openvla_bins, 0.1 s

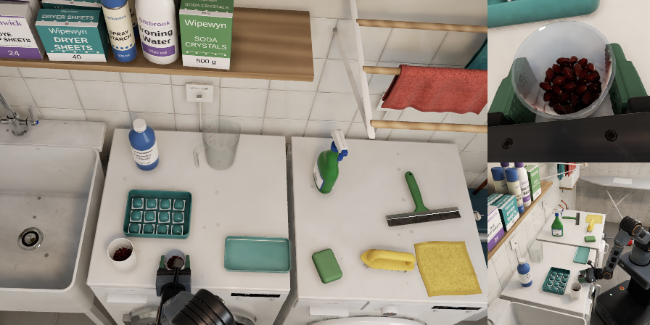R -201 295 1434, -6 -58 81, 100 0 7, 60. Camera 1424, 6 -51 -86

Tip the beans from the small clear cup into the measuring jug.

128 128 128 128 128 128 155
